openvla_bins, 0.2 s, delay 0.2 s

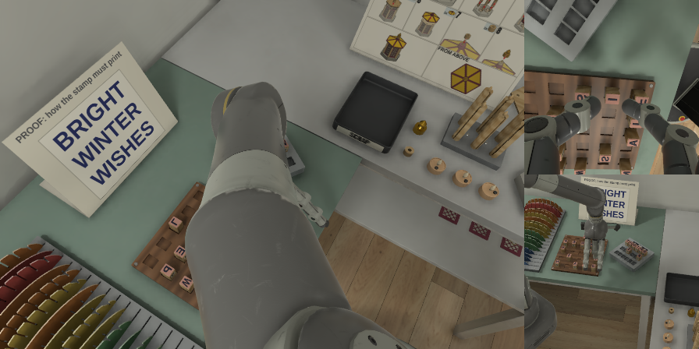R -12 69 741, 1 51 86, 89 39 -25, 25, tips 0 -25 176, 30 125 157, 0 23 178, -30 125 157. Camera 749, 5 -49 -87

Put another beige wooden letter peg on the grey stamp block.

128 130 130 128 128 128 42 128 128 128 128 128 128 128 128 128 128 128 128
